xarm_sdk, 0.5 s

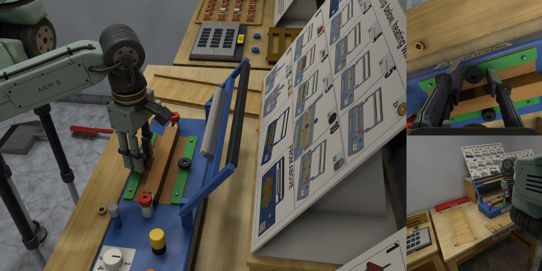R 553 -225 87, 0 0 -100, 33 95 0, 38. Base. Camera 793 -821 660, -13 76 -64, 99 14 -4
arm.set_servo_cartesian([553.5, -225.1, 87.4, -179.8, -0.1, 161.0])
arm.set_gripper_position(269)
base.move(0.0, 0.0, 0.0)

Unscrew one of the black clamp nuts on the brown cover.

arm.set_servo_cartesian([553.0, -226.3, 88.0, -179.8, 0.0, 115.0])
arm.set_gripper_position(236)
base.move(0.0, -0.1, 0.0)
